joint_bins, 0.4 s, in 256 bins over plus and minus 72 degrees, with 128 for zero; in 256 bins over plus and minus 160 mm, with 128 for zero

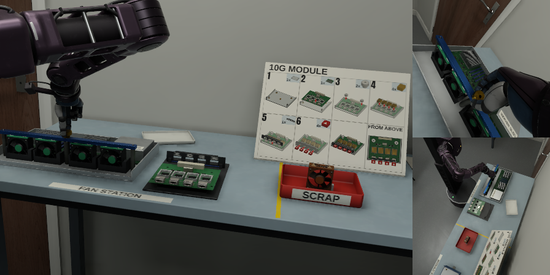R joints 102 44 -123 116 47 -45 73, 499 -99 96, 0 0 -100, 93 37 0, 18, tips 15 22 104, 20 51 105, 5 55 106, -8 36 47, -18 35 43. Torso joints 705. Base. Camera -508 -592 447, 94 12 -31, 14 -99 5

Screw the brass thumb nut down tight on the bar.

125 126 132 130 123 115 144 9 127 130 127 128 127 128 128 126 126 128 128 128 128 128 128 128 128 128 128
